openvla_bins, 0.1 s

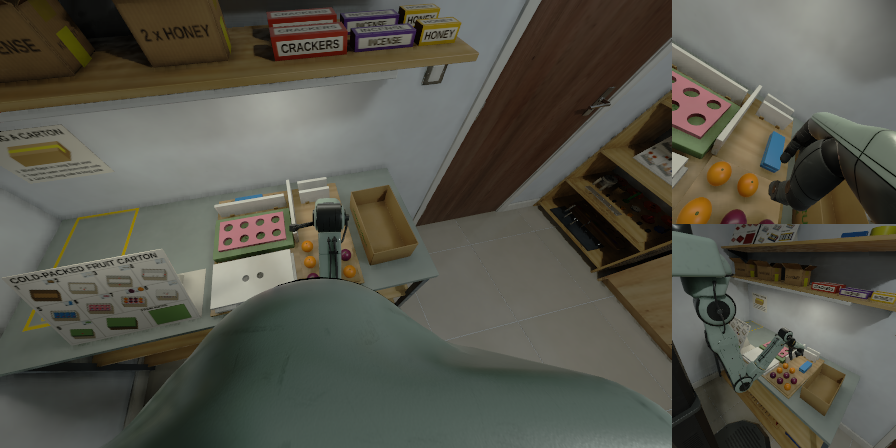R -40 6 805, 1 54 84, -4 -84 54, 18, tips 20 30 149, 20 82 150, 8 53 90, -13 49 79. Base. Head -12 57. Camera 871, 0 -54 -84

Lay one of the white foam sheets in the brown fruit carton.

119 132 126 129 120 116 41 128 128 128 128 128 128 128 128 128 128 128 128 128 128 128 128 128
